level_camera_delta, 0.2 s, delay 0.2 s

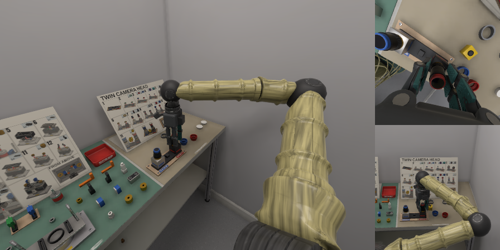R -61 404 548, 1 100 0, 35 0 94, 39. Base. Head -41 31. Camera 492, 0 51 86, 100 0 0

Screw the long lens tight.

R500501500499406500500 B500500500 E500500
